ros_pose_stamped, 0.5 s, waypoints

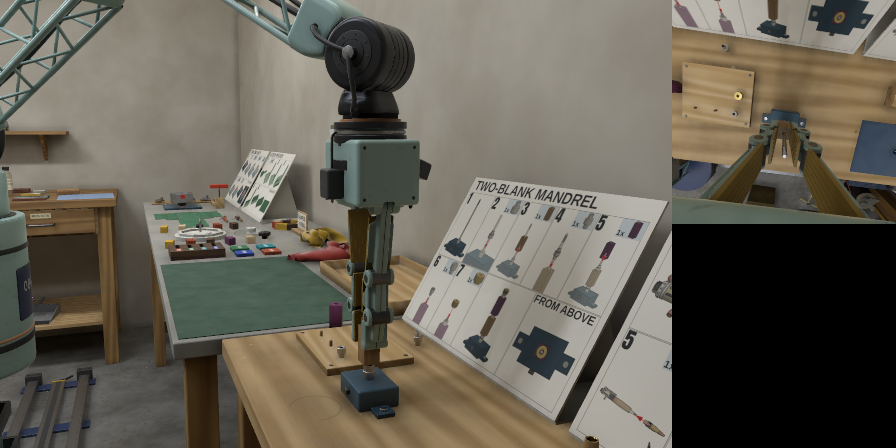R 668 -781 99, 0 0 -100, 1 -100 0, 21. Camera 394 -1458 346, 32 94 -15, 95 -32 0
pose: {position: {x: 0.6675, y: -0.7808, z: 0.0994}, orientation: {x: 1.000, y: 0.006, z: 0.002, w: 0.001}}
gripper: {position: 0.0212}

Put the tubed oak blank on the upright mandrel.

pose: {position: {x: 0.6679, y: -0.7801, z: 0.0949}, orientation: {x: 1.000, y: 0.006, z: 0.000, w: 0.000}}
gripper: {position: 0.0120}
